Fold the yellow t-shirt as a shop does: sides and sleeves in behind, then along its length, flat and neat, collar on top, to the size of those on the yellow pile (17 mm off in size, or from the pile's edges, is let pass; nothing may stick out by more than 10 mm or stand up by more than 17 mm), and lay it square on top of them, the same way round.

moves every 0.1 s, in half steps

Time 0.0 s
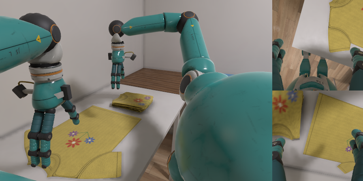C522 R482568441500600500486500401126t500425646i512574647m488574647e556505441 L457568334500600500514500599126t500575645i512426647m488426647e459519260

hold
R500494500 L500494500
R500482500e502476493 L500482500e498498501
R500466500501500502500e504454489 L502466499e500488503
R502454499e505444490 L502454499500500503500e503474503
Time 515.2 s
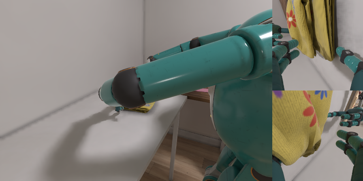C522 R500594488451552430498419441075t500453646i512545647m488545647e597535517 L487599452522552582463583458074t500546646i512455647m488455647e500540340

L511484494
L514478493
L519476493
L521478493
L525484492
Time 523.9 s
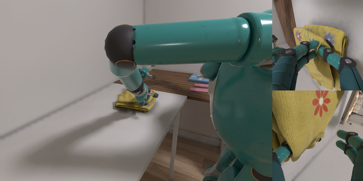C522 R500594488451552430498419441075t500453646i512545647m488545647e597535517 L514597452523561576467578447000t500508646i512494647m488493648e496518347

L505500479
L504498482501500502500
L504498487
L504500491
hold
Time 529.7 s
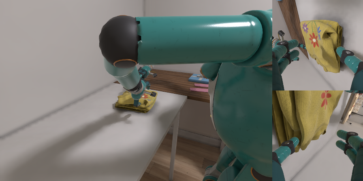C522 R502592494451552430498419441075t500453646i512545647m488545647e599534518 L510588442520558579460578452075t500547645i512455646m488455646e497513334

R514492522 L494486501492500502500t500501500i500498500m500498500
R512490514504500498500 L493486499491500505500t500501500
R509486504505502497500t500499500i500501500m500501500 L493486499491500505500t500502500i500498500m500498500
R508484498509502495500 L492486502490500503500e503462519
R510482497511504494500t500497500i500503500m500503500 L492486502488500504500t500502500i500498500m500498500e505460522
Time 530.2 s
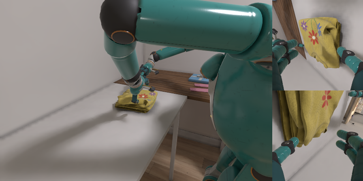C522 R505589497451556433496422438075t500453646i512545647m488545647e602530521 L508585442518564574458574447078t500548645i512453646m488453646e497502338

R511478494513506491500 L492486502489500506500
R512476494515506490500t500496500i500504500m500504500 L494484501489500506500t500502500i500498500m500498500
R511476492517506489500 L494486501488498504500
R511478492517506489500t500497500i500504500m500504500 L490486503487498505500t500502500i500497500m500498500
R509478491514506488500 L490486503487498505500t500502500i500498500m500498500
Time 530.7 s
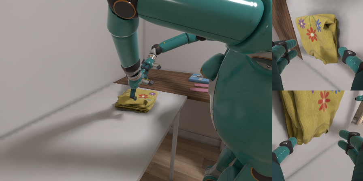C522 R509583495454570445485433428084t500449646i512550647m488550647e606516523 L505581442515573567455565438083t500551645i512451646m488451646e500490346

R510482488514506488500t500497500i500503500m500503500 L492484502487500505500t500503500i500497500m500497500
R508482489514506488500 L495486503487500505500
R507482487512506489500t500497500i500503500m500503500 L493486504486498503500t500503500i500497500m500497500
R505484488512504489500 L492488502486498503500
R505486488512504489500t500497500i500503500m500503500 L492488502487500505500t500503500i500497500m500497500
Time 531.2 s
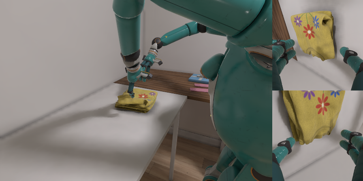C522 R511579493459580456474444421091t500445646i512553647m488553647e604505522 L503577443511581557454555430090t500554646i512447646m488447647e504480354

R503486485512504489500 L495490503487500505500t500502500
R501486484512504489500t500498500i500502500m500503500 L495490503486500503500t500503500i500497500m500497500
R501486484511504490500i500502500m500502500 L493490504486500503500t500502500
R501488484509504491500t500498500i500502500m500502500 L493492504487498505500t500502500i500497500m500497500
R500490487509504491500 L493494504488498504500i500498500m500498500
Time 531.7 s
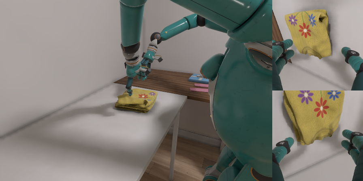C522 R511575489465588467466455417096t500443646i512556647m488556647e600496519 L501575443508588546452544424096t500557646i512444647m488444647e509474361

R501492488509502491500t500498500i500502500m500502500 L496494502490500503500t500502500i500498500m500498500
R501494488507502492500e480476483 L495494503490500503500
R500494491505502493500 L496494502492500502500
R499496494504502495500 L498496501494500501500
hold
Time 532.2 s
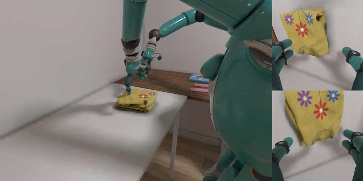C522 R512574486471592473461463416099t500441646i512558647m488558647e596490515 L500573444506592539452537421099t500559646i512442647m488443647e511471365

hold
hold
L498506501505500497500t500499500
L495512503512500496500t500498500i500501500
R500500500 L490516503513500495500m500501500
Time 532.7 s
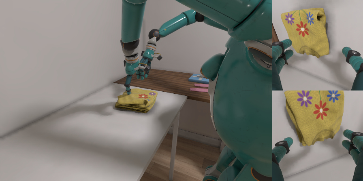C522 R512574486471592473461463416099t500441646i512558647m488558647e596490515 L500574444507590542452540422099t500558646i512442647m488443647e510474364

L488514504515500494500t500498500i500503500m500503500
L488516504517500493500t500497500
L488520504520500494500t500498500i500503500m500503500
L487522505520502494500t500497500i500503500m500503500
L487524505519502493500t500491501i500508501m500507501
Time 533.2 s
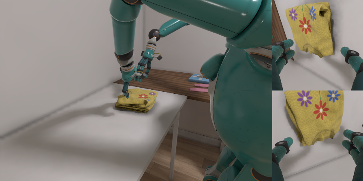C522 R512574486471592473461463416099t500441646i512558647m488558647e596490515 L497579446512582556454555430092t500555646i512446646m488446647e502486355

L487526505520500492500t500501500i500501500m500501500
L488528506522500491500t500495500i500506500m500506500
L489526506520500492500t500502499i500500499m500501499
L488526504520500492500t500497500i500503500m500503500
L489526506520502492500t500490500i500509500m500508500
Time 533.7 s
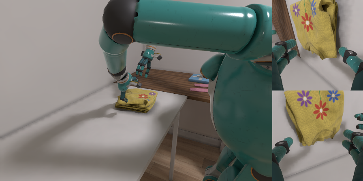C522 R512574486471592473461463416099t500441646i512558647m488558647e596490515 L494585447518571568459569440083t500551646i512451646m488451647e497506344

L489528506520502492500t500499500i500501500m500501500
L490526507519500493500t500496500i500504500m500504500
L492526506519500493500t500502500i500499500m500499500
L494524505517500493500i500502500m500502500
L495522503515500494500t500497500i500505500m500505500
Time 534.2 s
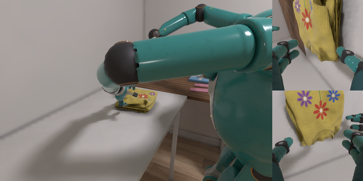C522 R512574486471592473461463416099t500441646i512558647m488558647e596490515 L491592449524556579464581454075t500547646i512455647m488455647e497527338

L497518504513500495500t500499500i500501500m500501500
L497516504512500496500i500499500m500499500
L498510501
L498504501
hold
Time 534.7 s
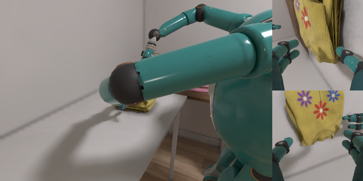C522 R512574486471592473461463416099t500441646i512558647m488558647e596490515 L490595450525548584466586461073t500546646i512456647m488455647e499536337

hold
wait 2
L507500501
L514498502
L515498503498500501500
L514500506
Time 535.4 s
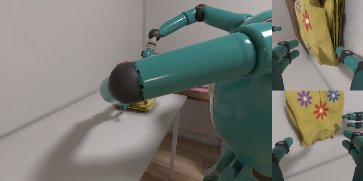C522 R512574486471592473461463416099t500441646i512558647m488558647e596490515 L492595450525548584466586461073t500546646i512456647m488455647e499535337

L514500510497500499500
L515498515497500499500
L513496520498500501500
L513498525
L511500526498500501500
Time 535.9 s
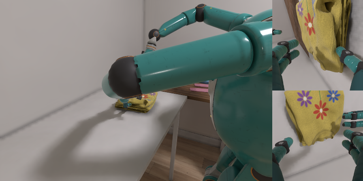C522 R512574486471592473461463416099t500441646i512558647m488558647e596490515 L496595454525550583466585459073t500546646i512455647m488455647e498534341

L506500524
L500498518
L493496513
L486490512504500498500t500497500i500503500m500503500
L481486512505500497500t500493499i500506500m500506500
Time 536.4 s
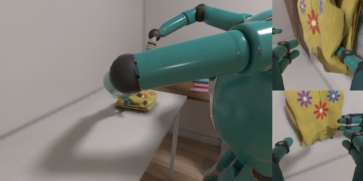C522 R512574486471592473461463416099t500441646i512558647m488558647e596490515 L496594460525549583466585460073t500546646i512456647m488455647e498534346

L482486509506500499500t500499500i500502500m500502500
L483484507508502498500t500494500i500505500m500505500
L487486505509502495500t500501500i500499500m500499500
L490488503507502496500i500499500m500500499
L492488502508502498500i500499500m500499500
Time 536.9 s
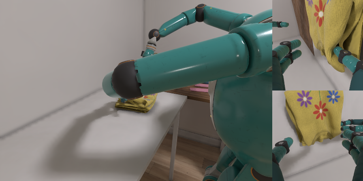C522 R512574486471592473461463416099t500441646i512558647m488558647e596490515 L492590462528544586468588465064t500541646i512460647m488460647e499537346

L491488500508500498500t500500499
L493492499507500496500t500499500
L493492499507500496500m500501500
L497496499
hold
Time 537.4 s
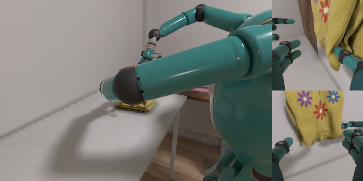C522 R512574486471592473461463416099t500441646i512558647m488558647e596490515 L490588462529537588470591471065t500542645i512459647m488459646e500540345

hold
hold
L500504500498500501500
L502508499496500502500
L502510499493500504500
L501510497493498504500
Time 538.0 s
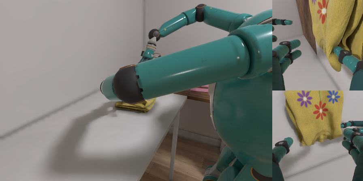C522 R512574486471592473461463416099t500441646i512558647m488558647e596490515 L491589461529540587469590469065t500541645i512459647m488459646e500539346

L501512497493498504500
L503516496490498503500
L505516497490498503500
L505518497491498505500
L506518499491500505500
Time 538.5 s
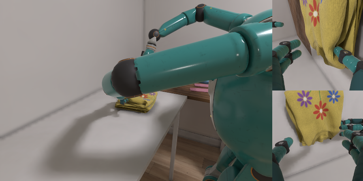C522 R512574486471592473461463416099t500441646i512558647m488558647e596490515 L491593461526547584467586462065t500541645i512459647m488459646e499536346

L507516501492500502500t500499500
L505516502492498502500t500496500i500503500m500503500
L505514504493498504500t500497500
L505510509495500503500t500496500i500505500m500505500
L506508511496500502500t500495500i500505500m500505500
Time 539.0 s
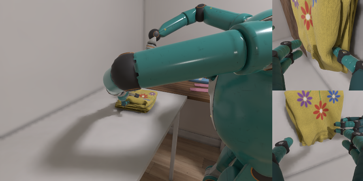C522 R512574486471592473461463416099t500441646i512558647m488558647e596490515 L493597461524553581465583456060t500538645i512461647m488462646e499533350

L504508512t500495500i500505500m500505500
L504508512498498501500t500495500i500505500m500505500
Lt500499500i500501500m500501500
Lt500495499i500505499m500504499
Lt500490498i500508499m500508499
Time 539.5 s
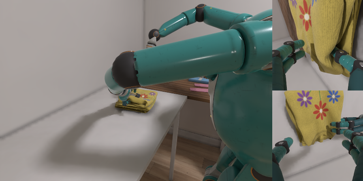C522 R512574486471592473461463416099t500441646i512558647m488558647e596490515 L494599463522555580464581454048t500532645i512467647m488467647e499533352

Lt500487497i500510498m500510498
Lt500503501i500500501m500500501
Li500497501
hold
hold
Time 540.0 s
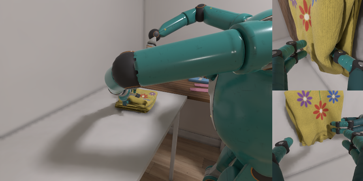C522 R512574486471592473461463416099t500441646i512558647m488558647e596490515 L494599463522555580464581454043t500530645i512471647m488470647e499533352

hold
hold
L501502502498500501500t500498500i500502500m500502500
L501504506t500494499i500505499m500505499
L501504506497500499500t500495500i500505500m500505500
L501506506496500500500t500494499i500505499m500505499
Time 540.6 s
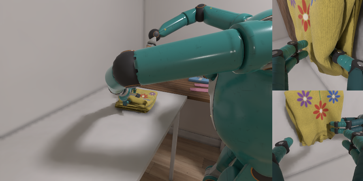C522 R512574486471592473461463416099t500441646i512558647m488558647e596490515 L494599464522556579465581453036t500527645i512474646m488474646e499532354

L502506504496500502500t500498500i500502500m500502500
L501506502496500502500t500492500i500508500m500508500
L499508498496498502500t500490501i500511501m500511501
L497508499495498503500t500496500i500504500m500504500
L496508497t500496500i500505500m500505500
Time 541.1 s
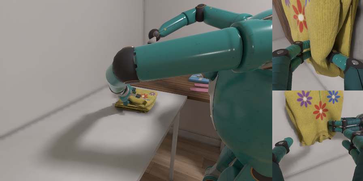C522 R512574486471592473461463416099t500441646i512558647m488558647e596490515 L494601464520560577463578449019t500518645i512482647m488482647e499530356

L495504496496500502500t500495500i500506500m500506500
L497502495t500496500i500505500m500505500
L498498496t500496501i500505500m500506500
Lt500495500i500506500m500506500
Lt500495500m500506500
